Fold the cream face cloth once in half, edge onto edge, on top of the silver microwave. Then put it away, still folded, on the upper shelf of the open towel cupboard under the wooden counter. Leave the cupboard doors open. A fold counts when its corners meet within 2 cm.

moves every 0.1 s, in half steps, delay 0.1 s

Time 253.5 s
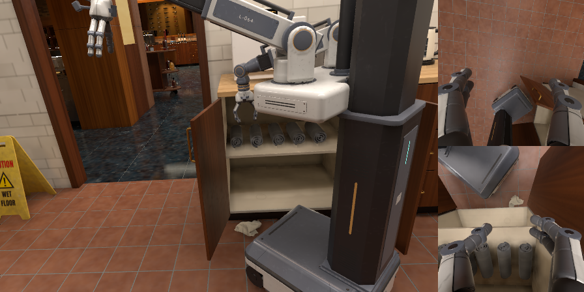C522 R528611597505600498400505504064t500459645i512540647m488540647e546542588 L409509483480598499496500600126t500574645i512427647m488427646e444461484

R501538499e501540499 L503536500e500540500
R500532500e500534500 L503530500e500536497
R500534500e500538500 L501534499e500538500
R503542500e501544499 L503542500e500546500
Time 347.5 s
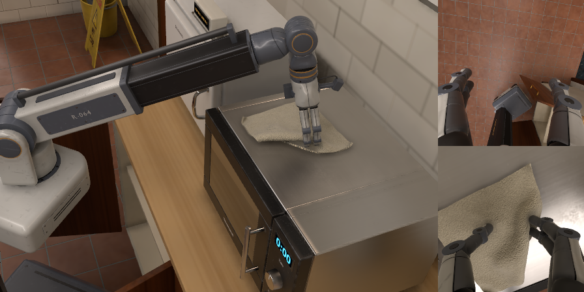C542 R558697481520598495503494400060t500461645i512538647m488538647e522646484 L243692650491598518589500545126t500574645i512427647m488427646e258643619

R499512498
R499498498
hold
hold
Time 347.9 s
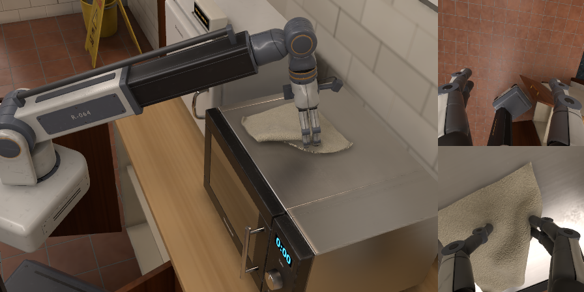C542 R558697481520598495503494400060t500461645i512538647m488538647e522645483 L243693650491598518589500545126t500574645i512427647m488427646e258643619

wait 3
R500500500500500500500
R500502500
hold
hold
R499502498500500500500
R499502498502498499500
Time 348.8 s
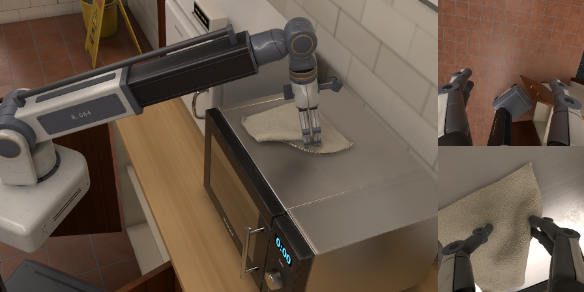C542 R558697481520598495503494400060t500461645i512538647m488538647e522646483 L243692650491598518589500545126t500574645i512427647m488427646e258643619

R499504498
R499504498503498501500
Rt500499501
R500504500500500500500
